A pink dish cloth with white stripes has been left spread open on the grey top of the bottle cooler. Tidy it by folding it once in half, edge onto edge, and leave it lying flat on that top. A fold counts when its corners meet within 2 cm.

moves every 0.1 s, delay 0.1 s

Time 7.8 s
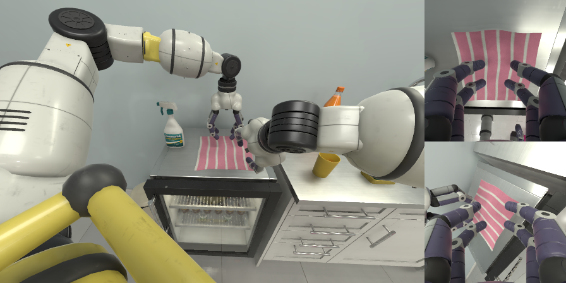C535 R543593372501568573549563440057t529453734i529536735m471536735r471464735e647520257 L519604422500600504600500500060t529549735i529463735m471463735r471538735e411499377

R474514510512480475500t500512500i500497500m500497500r500504500e475489514 L500505518t500487500i500504500m500504500r500496500
R475514509512481474500t500501499i500495499m500495499r500504499e471487515 L500505516502500500500t500497499i500506499m500506499r500494499
R475513509512482473500t500509497i500483495m500483495r500517495e468488516 L501506515t500490497i500517495m500517495r500483495
R476513508511484475500t500503499i500496499m500496499r500504499e466488515 L501507515t500496499i500504499m500504499r500496499
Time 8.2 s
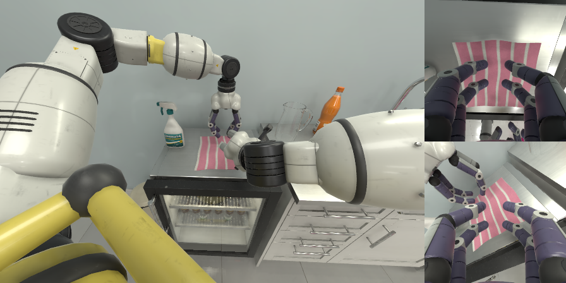C535 R532599377501553585585545471043t529463734i529531734m471531734r471469734e636515263 L519607430499600504600501500041t529537734i529470734m471470734r471530734e413502378

R479512508509487477500t500512498i500487496m500487496r500513496e466490514 L501507514t500490498i500509497m500509497r500491497
R482510507508490479500t500499502i500509503m500509503r500491503e468492513 L500505511502500499500t500501502i500490503m500490503r500510503
R485508505507492482500t500498502e470493511 L500504509i500491502
R488507504505494486500t500496502r500490503e475494509 L500504507
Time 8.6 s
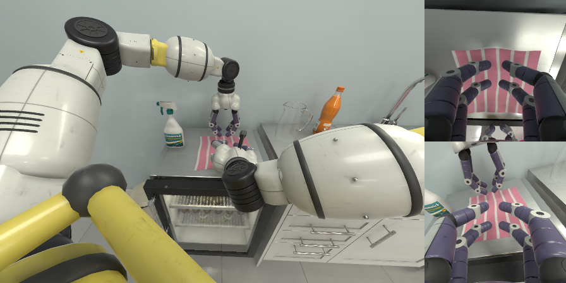C535 R523602380501540592599515493029t529470733i529525733m471525733r471475733e620511269 L519609435500600505600500500030t529530734i529474733m471474733r471526733e415503380

R491506504504496489500e480496507 L501503506t500501500
R494504503503497493500e486497504 L501502504m500499500r500501500
R497502501501499497500e493498502 L500501502
R499500500500500499500 L500500500
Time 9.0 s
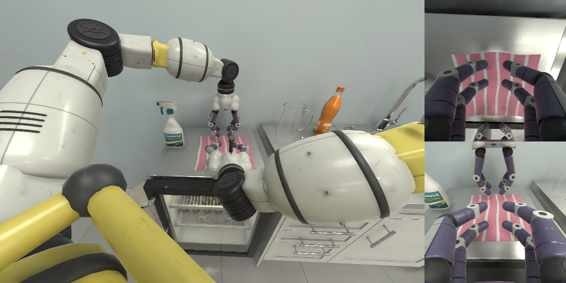C535 R519604382500534594600500500038t529468734i529532734m471532734r471468734e611509272 L519610438500600506600500500038t529532735i529468734m471468735r471532735e416505380

hold
hold
hold
R501501501 L500501500
R501508501500499500500 L500508501498500500500
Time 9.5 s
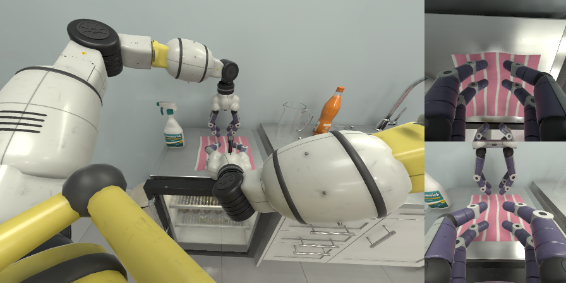C535 R519605382501534594600500499038t529468734i529532734m471532734r471468734e610509272 L519611438500600506600500500038t529532735i529468734m471468735r471532735e416505380

R502516500 L500516502497499500500
R503522501500499500500 L501523503496499500500
R502524501 L500524502497499500500
R502522500500499500500 L500520502498500500500
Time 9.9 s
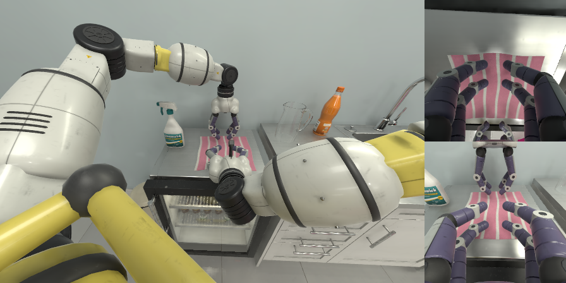C535 R519611382500534594600500500038t529468734i529532734m471532734r471468734e611513274 L519617438500600502600500501038t529532735i529468734m471468735r471532735e417508382

R501516499 L500516501499500500500
R500510499 L500510500
R500505500
R500504500 L499505500
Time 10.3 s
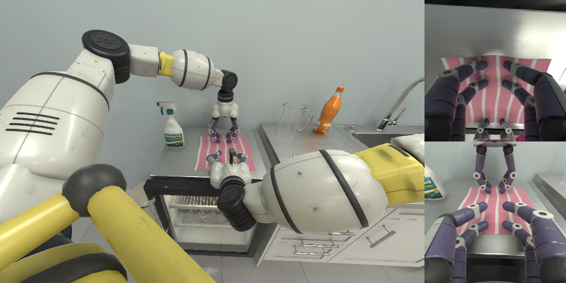C535 R520618382499534594600500501038t529468734i529532734m471532734r471468734e612519277 L519623439500600500600500501038t529532734i529468734m471469734r471531734e419511384

L499504500
hold
Li500500501m500499501
Lr500501501
hold
Rr500499501 L500504500m500498501r500502501
hold
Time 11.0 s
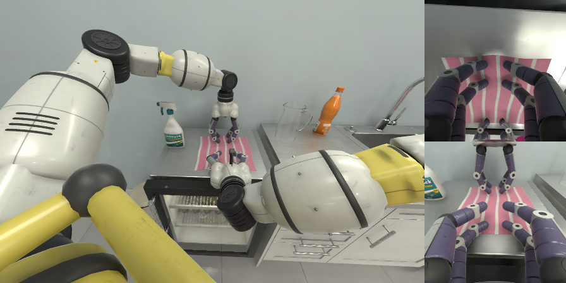C535 R520618382499534594600500501038t529468734i529532734m471532734r471468734e612519277 L519622439500600500600500501037t529532734i529469735m471469734r471531735e419510384

Rt500505500i500495500m500495500r500504501 Lt500495500i500505500m500504500r500496500
R500503500500500500500r500505500 L499504500m500505500r500495500
Rt500505500i500495500m500495500r500506500 Lt500495500i500506500m500505500r500495500
Rt500505500i500495500m500495500r500506499 L499503500t500495500i500505500m500505500r500495500
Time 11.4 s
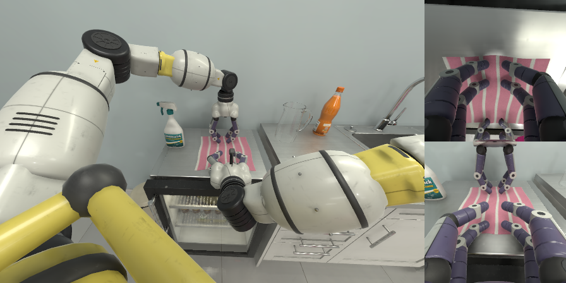C535 R520618382499534594600500501030t529473734i529528734m471528735r471471735e612519277 L519622439500600500600500501029t529527734i529473735m471472734r471528734e419510384

Rt500505500i500495500m500495500r500506500 Lt500495500i500505500m500505500r500495500
Rt500505500i500495500m500495500r500506500 Lt500495500i500505500m500505500r500495500
R499502500t500505500i500495500m500494500r500505500 Lt500495500i500505500m500504500r500496500
Rt500505500i500495500m500494500r500506500 Lt500496500i500505500m500504500r500496500
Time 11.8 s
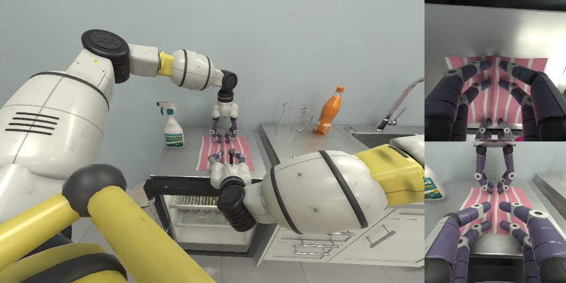C535 R520618382499534594600500501018t529479734i529522735m471524735r471477735e612519277 L519622439500600500600500501017t529521734i529479734m471478734r471522734e419510384

Rt500505500i500495500m500494500r500506500 L499504501t500496500i500504500m500504500r500496500
Rt500505500i500495500m500494500r500506500 Lt500496500i500504500m500504500r500496500
Rt500505500i500495500m500494499r500506499 L499503500t500496500i500504500m500504500r500496500
Rt500505500i500495500m500494499r500506499 Lt500496501i500504501m500503501r500496501
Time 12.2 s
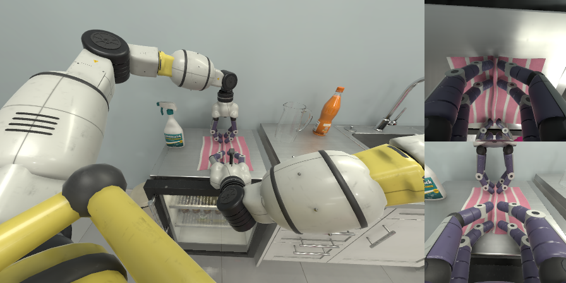C535 R520618382499534594600500501005t529485734i529516735m471518735r471483735e612519277 L519623439500600500600500501006t529516734i529484734m471483734r471517734e419511384

Rt500505500i500495500m500494499r500506499 Lt500496501i500504501m500503501r500496501
R500503500t500505500i500495500m500494500r500506500 L499504500t500496500i500504500m500504500r500496500
Rt500505500i500494500m500495500r500506500 Lt500494500i500506500m500505500r500495500
Rt500505500i500493499m500495500r500506500 L499504500t500498499i500502499m500505500r500494500
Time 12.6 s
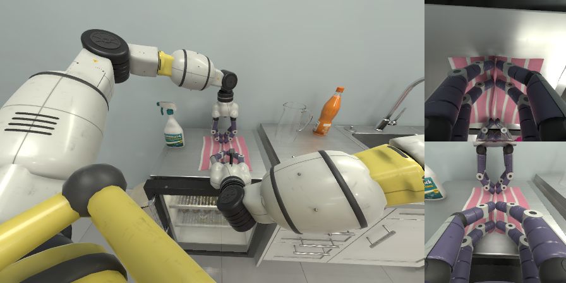C535 R520618382499534594600500501000t529490735i529512736m471513735r471487735e612519277 L519622439500600501600500501001t529513735i529486735m471487735r471513735e419510384

Rt500505499i500492499m500493499r500502499 Lm500506500
Rt500506497i500492496m500493497r500507497 Lt500496498i500504498m500503498r500497498
Rt500514493i500480490m500481491r500520491 L499504500t500486495i500518493m500516493r500483492
Rt500523488i500467483m500469484r500533484 Lt500477490i500532485m500530485r500469484
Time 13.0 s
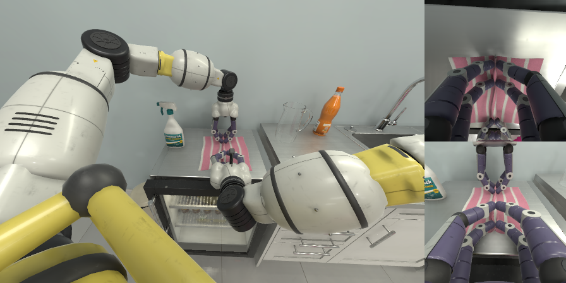C535 R520618382499534594600500501000t529491736i529512736m471512736r471487736e612519277 L519622439500600500600500501000t529512735i529486735m471487735r471512736e419510384

Rt500530484i500458476m500459477r500542477 Lt500470485i500542478m500540478r500459478
Ri500458476r500542477 Li500542477
R500502500
Lr500460478
hold
hold
L499504500
hold
hold
L499503500
hold
hold
hold
L499504500
hold
hold
L499503500
hold
hold
hold
L499504500
hold
hold
L499503500
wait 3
L499504500
hold
hold
L499503500
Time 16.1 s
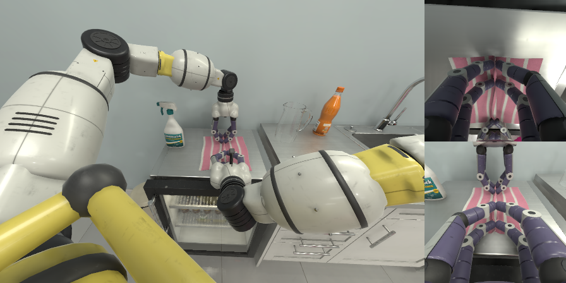C535 R520618382499534594600500501000t529493735i529511736m471511735r471489735e612519277 L520622439500600500600500501000t530511735i529486735m471487735r471512735e419510383

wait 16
R499498500 L499500501
R499493499499500500500 L498497501
R501486499 L500489500501500500500
R503479499 L502480499503500500500
R505473500e506479488 L505474498504500500500
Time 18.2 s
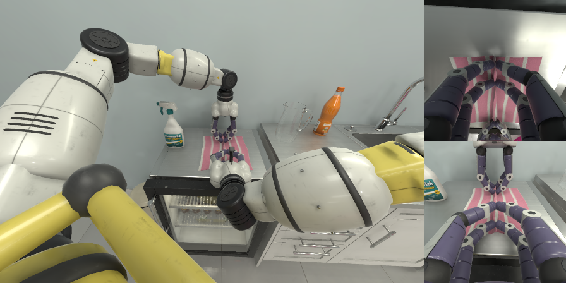C535 R520615382499534594600500501000t529493735i529511736m471511735r471489735e613517275 L519620439500600501600500501000t530511735i529486735m471487735r471512735e419509383

R507472500e507478486 L507473498505500501500
R510471501e510479485 L510473499505500501500
R513470500e513480483 L514472499505500500500
R516470500e515480481 L517471499506500500500e508489494
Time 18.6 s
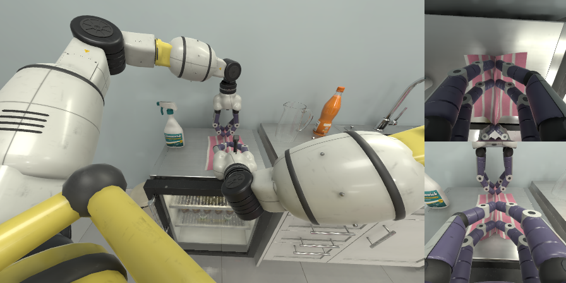C535 R523603382499535594600500501000t529493735i529511736m471511735r471489735e616508270 L522609439500600508600500501000t530511735i529486735m471487735r471512735e420502379

R518471500e517481480 L518472498506500500500e508498499
R521471501e518482478 L521473499505500500500e512497498
R523471500e519482476 L523474499505500500500e516498499
R524473499e518484477 L524475498504500501500e515508505
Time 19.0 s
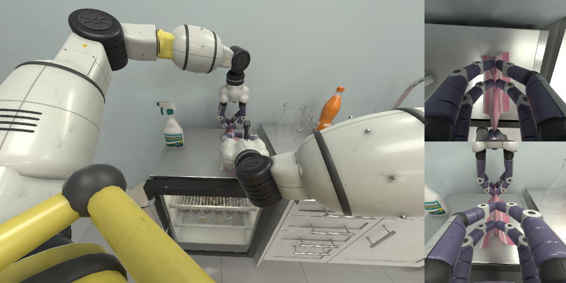C535 R531589382499535594600500501000t529493735i529511736m471511735r471489735e624499261 L530596439500599516600500501000t530511735i529486735m471487735r471512735e423499377

R521477500e516487480 L521479500503500500500e513518510
R515486501e511492486 L515487501501500500500e510519510
R510491501 L510493501e507517509
R505495500 L505496500e503509505
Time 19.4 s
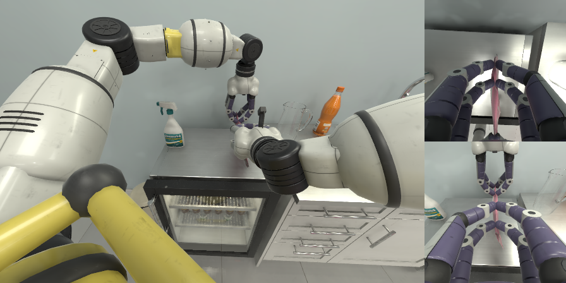C535 R540580382498535594600500502000t529493735i529511736m471511735r471489735e630493252 L539587438499598520600500501000t530511735i529486735m471487735r471512735e429504380

hold
hold
hold
hold
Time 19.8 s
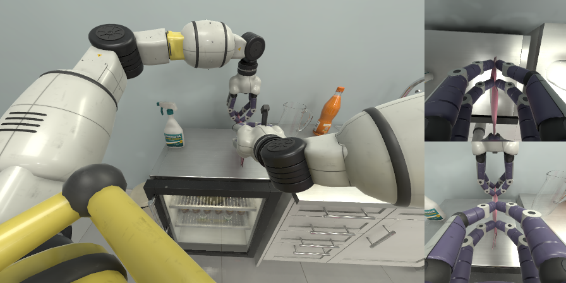C535 R541579382499535594600500501000t529493735i529511736m471511735r471489735e631493251 L540586439499598520600500501000t530511735i529486735m471487735r471512735e430507382

hold
hold
hold
hold
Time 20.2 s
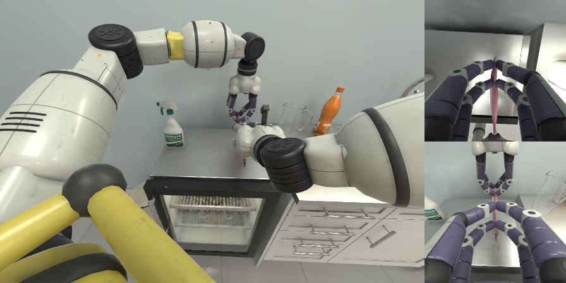C535 R541579382499534594600500501000t529493735i529511736m471511735r471489735e631493251 L540586439499598520600500501000t530511735i529486735m471487735r471512735e430507382

hold
hold
hold
hold
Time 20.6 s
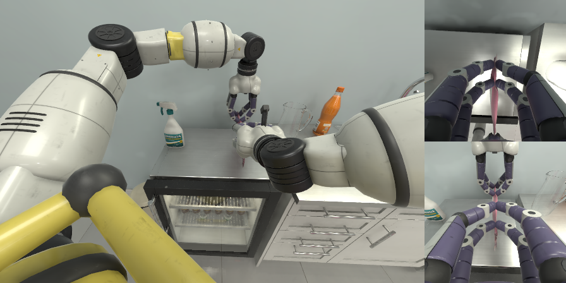C535 R541579382499534594600500501000t529493735i529511736m471511735r471489735e631493251 L540586439499598520600500501000t530511735i529486735m471487735r471512735e430507382

hold
hold
hold
Re504506501
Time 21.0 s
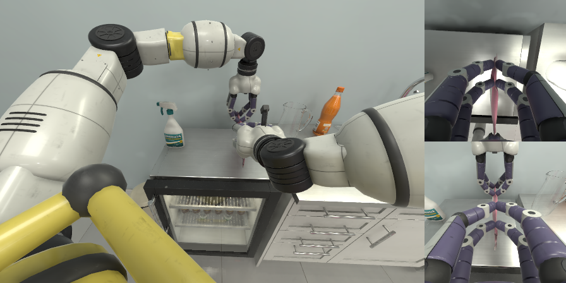C535 R541579382499534594600500501000t529493735i529511736m471511735r471489735e631493251 L540586439499598520600500501000t530511735i529486735m471487735r471512735e430507382

Re510513503
Re513518505
Re514520505
Re513521505
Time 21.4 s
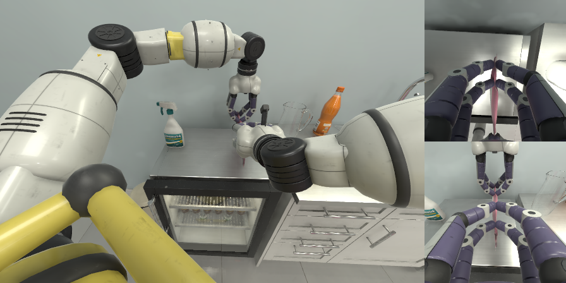C535 R541579382499535594600500501000t529493735i529511736m471511735r471489735e634497252 L540586439499598520600500501000t530511735i529486735m471487735r471512735e430507382

R498501501 L499502500
R496503501 L496503500501500499500
R489509500 L489508500
R483515500 L483514500499500500500
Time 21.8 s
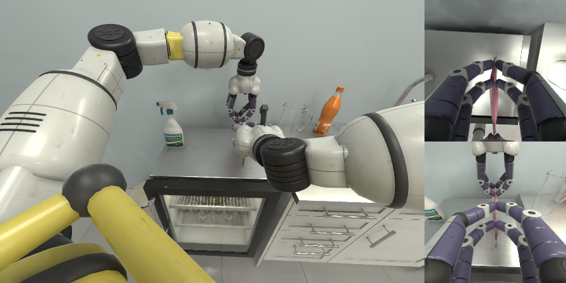C535 R540579382499535594600500501000t529493735i529511736m471511735r471489735e637503254 L539586439500598521600500501000t530511735i529486735m471487735r471512735e428507382

R478521501 L478521501497500500500
R473526501 L473525501495500500500
R471527500 L471525502495500500500e474517507
R470527499 L471525501494500500500e473520507
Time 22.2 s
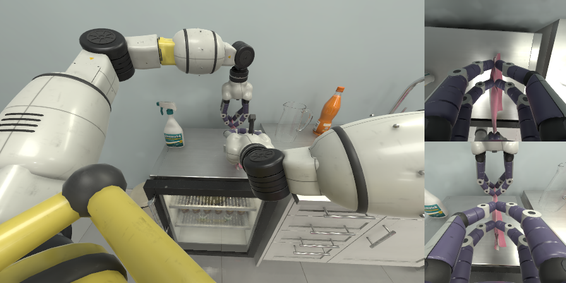C535 R531588382499535594600500501000t529493735i529511736m471511735r471489735e631509262 L530595438500598518600500501000t530511735i529486735m471487735r471512735e420510383

R471526500 L471525501494500500500
R472525500e473516521 L471524501495500500500e477509501
R471524499e472515520 L472522501495500500500e480500497
R470524499500500500500e472517519 L471522501495500500500e480502498
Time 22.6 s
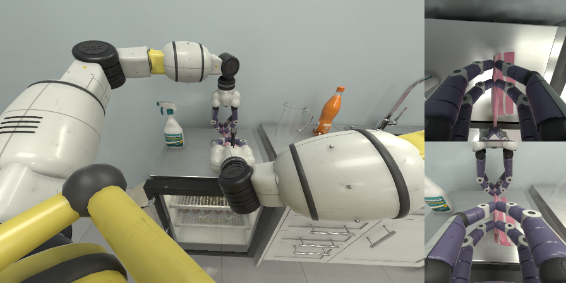C535 R518599382499534594600500501000t529493735i529511736m471511735r471489735e619516272 L518606438500599510600500501000t530511735i529486735m471487735r471512735e408516385

R471523500e473517518 L471521502495500500500e481501497
R471523500e473518516 L471522502496500500500e482499496
R474519500e481526515 L475517500497500500500
R479516499e492534513 L478515500497500501500
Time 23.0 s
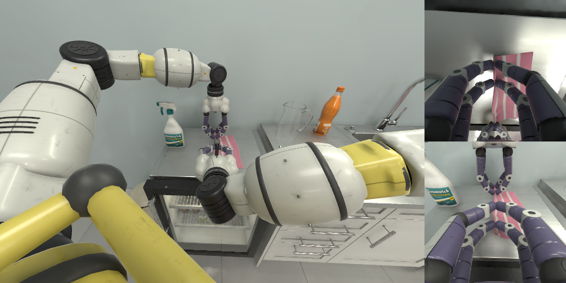C535 R506609382500534594600500501000t529493735i529511736m471511735r471489735e607524280 L505615438501600504600499501000t530511735i529486735m471487735r471512735e400516383

R486511500e499531509 L485510502
R491507500e502524506 L491506501498500501500e497498498
R496502500e503514503 L496501499e501494498
R499501500e502506501
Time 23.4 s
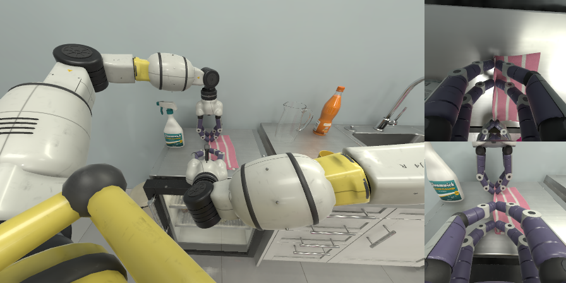C535 R499614382500535594600500500000t529493735i529511736m471511735r471489735e604536284 L498620438501600500600499501000t530511735i529486735m471487735r471512735e395518383

R500501500e501502500
Re500501500
L500500500
hold
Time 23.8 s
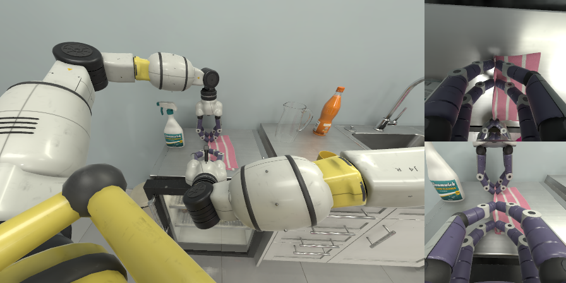C535 R498615382499534594600500501000t529493735i529511736m471511735r471489735e605538285 L498620438500600500600500501000t530511735i529486735m471487735r471512735e395517383

hold
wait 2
Rt500518490i500470483m500472484r500529484 Lt500481489i500531484m500528484r500471484
Rt500486498i500505496m500506496r500495496 Lt500512498i500497496m500495496r500505496
R500499500t500460501i500533500m500537500r500463500 L500499500t500540500i500464500m500463500r500537500
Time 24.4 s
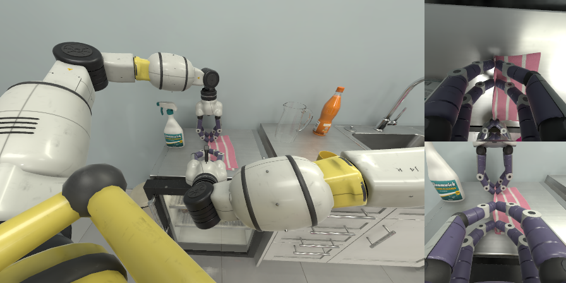C535 R498615382499534594600500501000t529492735i529511735m471511735r471489735e605538285 L498620438500600500600500501000t530511735i529486735m471487735r471512735e395518383

R500494500t500453501i500545501m500547501r500454501 L500494500502500500500t500537501i500454500m500457501r500541501
R500487499t500465501i500540502m500540502r500459502 L500488499503500500500t500533500m500461502r500540502
R500475497t500486499m500518500r500481500 L499476496505500500500t500514499i500483500m500482500r500519500
R499465495 L499466493506500500500m500494500
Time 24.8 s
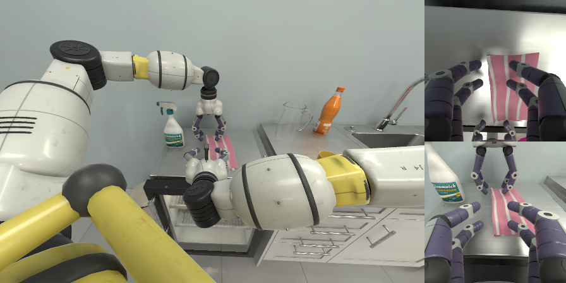C535 R498612382499534594600500501079t529446735i529550735m471553735r471448735e606536284 L498618438500600502600500501078t530551735i529447734m471448735r471550735e395516382

R499459491r500499500e505473491 L499460489507500500500r500502500e487483488
R498459488e504473490 L499462486507500500500
R498460486e504475490 L498464484507500500500
R497462484e502477491 L498464482506500500500
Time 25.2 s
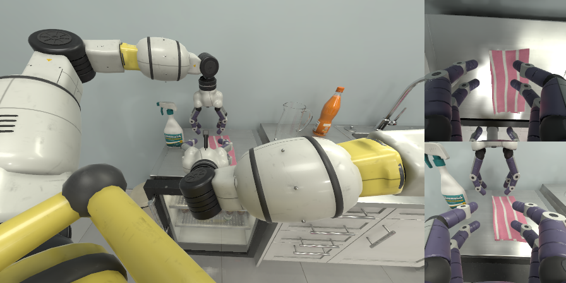C535 R498596378499535594600500501089t529443735i529557735m471558735r471442735e608526281 L497602435501599513600499501090t530558734i529442735m471442735r471558735e389509377

R497471486e502483493 L498472484504500501500
R499482491e501489495 L499484490502500501500
R500493497e500495498 L500496496500500501500
R499498500501500500500e499499500
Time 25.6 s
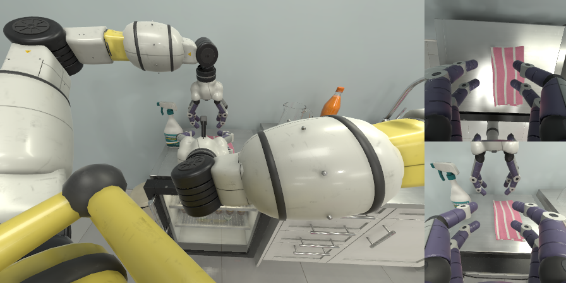C535 R497583372499535594600500501089t529442735i529557735m471558735r471442735e609518277 L496589429501598522600499501090t530558734i529442735m471442735r471558735e385503372

R499500500e499500501 L500499500
Re499501501
hold
L500501500500500500500
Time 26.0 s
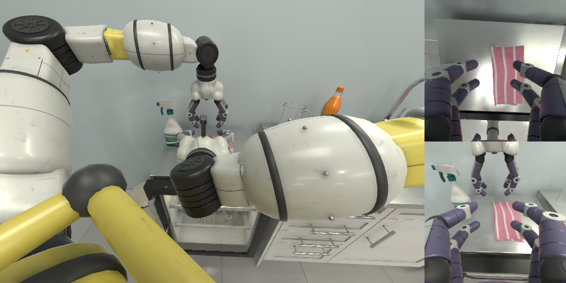C535 R497582372499534594600500501089t529442735i529557735m471558735r471442735e609518277 L496589428500598521600500501090t530558734i529442735m471442735r471558735e385503372

R501500500t500506500i500494500m500494500r500506500 Lt500494500i500506500m500506500r500494500
R507503501500498500500t500512500i500488500m500488500r500512500 L499502498t500488500i500512500m500512500r500488500
R516507502499495500500t500512500i500488500m500488500r500513500 L499503495t500488500i500512500m500512500r500488500
R528513504498492500500t500512500i500487500m500488500r500513500 L499506491499500500500t500488500i500512500m500512500r500488500
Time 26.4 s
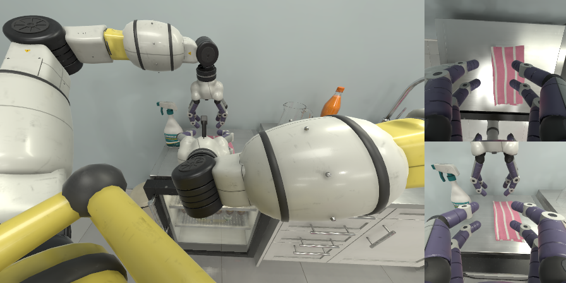C535 R498583372498534594600500502078t529448735i529552735m471553735r471447735e611518277 L496590428500598521600500501079t530552734i529447735m471447735r471553735e385503372

R538517505498489501500t500512500i500487500m500488500r500513500 L498508487498500500500t500489500i500513500m500512500r500487500
R541521505498487501500t500512500i500487500m500488500r500513500e562515471 L496511481498500500500t500489500i500513500m500512500r500487500
R542523506499487500500t500504499i500495499m500495499r500506499e561517468 L496514477497500500500t500498500i500504499m500504499r500496499
R539524505500487500500t500512497i500483495m500482495r500518495e558521467 L494517471496500500500t500489497i500516495m500516495r500484495
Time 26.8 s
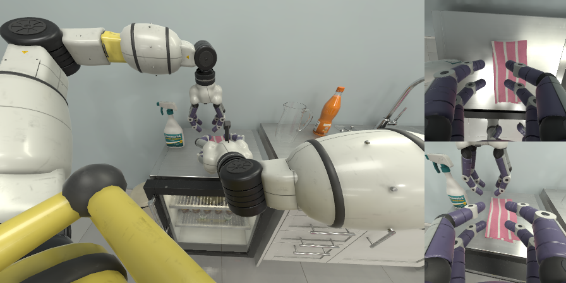C535 R511590374485536592599500516046t529464735i529536735m471537735r471464735e632523268 L495593422500598520600499501048t530537734i529463735m471462735r471537735e382504372

R538526505500487501500t500504499i500495498m500495498r500506498 L495520467496500500500t500497499i500506498m500506498r500494498
R534526505500489501500t500510497i500486496m500487496r500514496e547535471 L496521465496500501500t500488497i500518495m500517496r500482495
R530525505501490501500t500496502i500506503m500506503r500493503e544548473 L497521464495500501500t500501501i500499502m500499502r500501502
R525522504501492501500i500507503e537552476 L500523466495500501500t500492499i500510498m500510498r500490498
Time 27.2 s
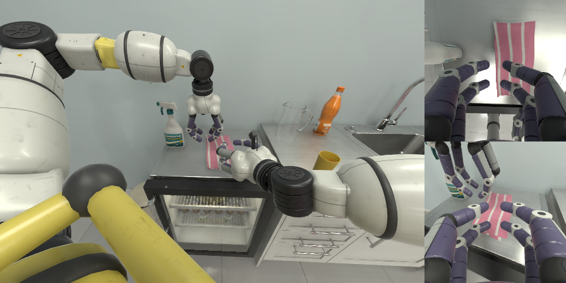C535 R526600377468536588594500534027t529473733i529525732m471526732r471476732e655534256 L493601408501599516600499501029t530529732i529475732m471474731r471525731e378506371

R521520503501493501500m500507503r500491503e528550479 L502525467494500500500t500505503i500490504m500491504r500511504
R515516502e519539485 L504523470495500500500t500505502
R511512502e511529491 L504519476496500500500m500490503
R507508501e506520495 L504514484496500500500i500496501
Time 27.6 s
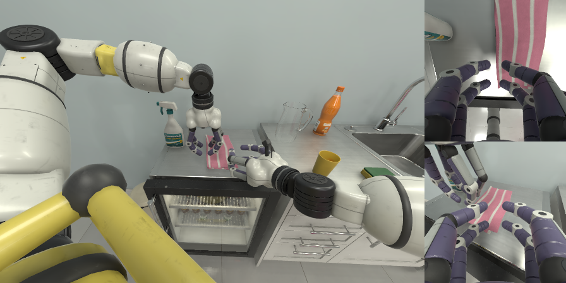C535 R535609378459535585590500543037t529469735i529531735m471531734r471469735e667553247 L494611393500599511600500502032t530530734i529472734m471472734r471528734e378508372

R504506500 L502509491r500501500
R502503501 L501505496
hold
hold
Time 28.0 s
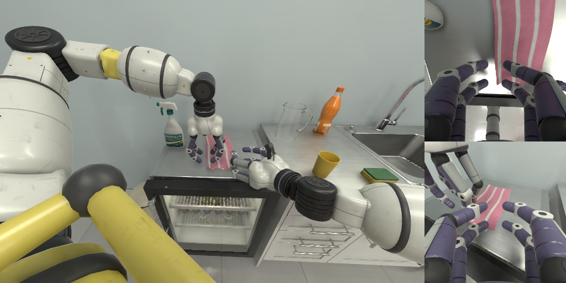C535 R537612378459534585590500543037t529469735i529531735m471531734r471468735e669559246 L496616388500600508600500502037t530532735i529469735m471468735r471532735e380508373

hold
R499501500 L500501500
R499506500 L500506500
R498512500 L500511500499501500500
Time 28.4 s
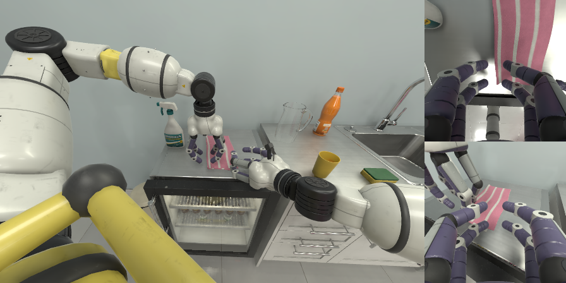C535 R537612379460534585590500543037t529469735i529531735m471531734r471468735e669560246 L496616388500600507600500501037t530532735i529469735m471468735r471532735e380509373

R498516501 L500514501
R499515501501499500500 L500513501
R500510500 L500509500
R501505500 L500504500
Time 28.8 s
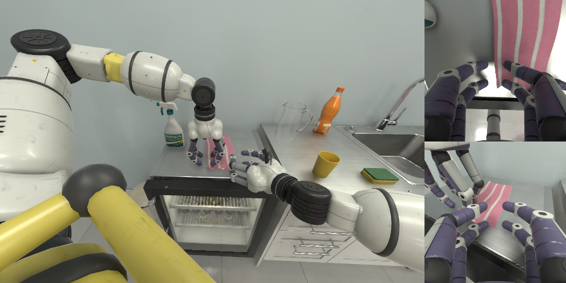C535 R536618379459534585590500543037t529469735i529531735m471531734r471468735e669569246 L496622388500600506600500501037t530532735i529469735m471468735r471532735e381510375

R500504500 L500503500
R500503500
Lr500501501
Rm500501500
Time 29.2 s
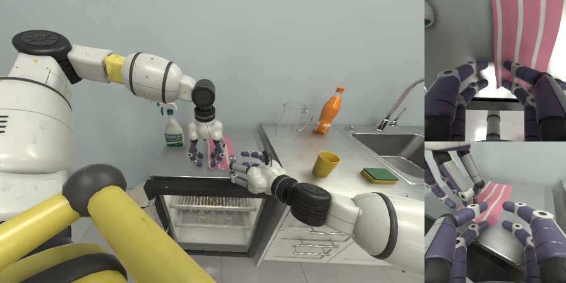C535 R536618379459534585590501544037t529469735i529531735m471531734r471468735e669573245 L496622388500600506600500501037t530532735i529469735m471468734r471531734e381510375

hold
Lr500502501
L499502500
R500502500 L498502500
Rm500501501r500499500 L496502500
L494502500r500502501
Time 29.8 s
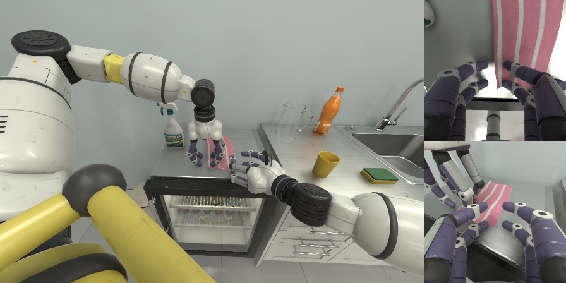C535 R536618379459533585590501544037t529469735i529531735m471532734r471468735e669573245 L495622388501600506600499501037t530532735i529469735m471468734r471532734e381510375

L493502500
L493502500
L495502500
L497503500r500498500
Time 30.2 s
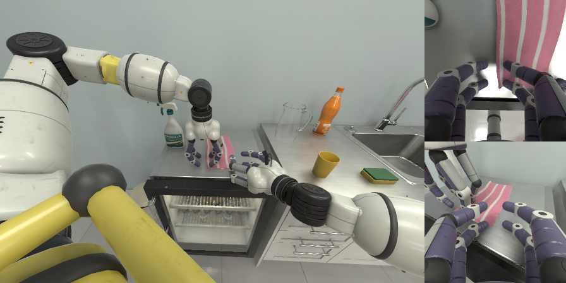C535 R536618379459534585590500544037t529469735i529531735m471532735r471468734e669573245 L493622388501600506600499501037t530532735i529469735m471468735r471535735e378511374

Lr500497500
hold
Lr500496500
Rm500500499 Lr500496500
L497502500r500496500
Rr500501500 L496502500r500496500
L495502500r500496499
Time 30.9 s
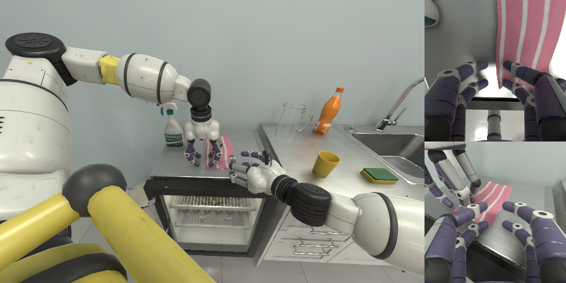C535 R536618379459534585590500544037t529469735i529531735m471532734r471468735e669573245 L492622388501600506600499501037t530532735i529469735m471468735r471533735e377512374

L494501500r500496499
L495501500r500496499
Rm500499501 L496501500
hold
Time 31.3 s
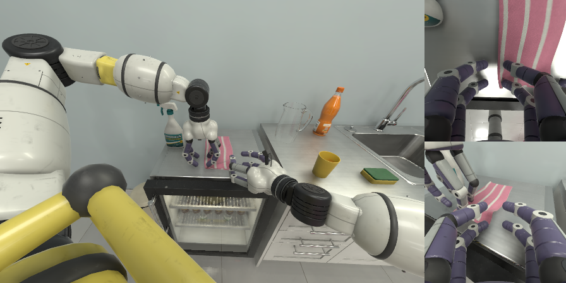C535 R536618379459534585590501544037t529469735i529531735m471532734r471468735e670573245 L491622388501600506600499501037t530532735i529469735m471468735r471531735e375512373

hold
Lr500499500
Lr500500499
Re499508500 Lr500500499
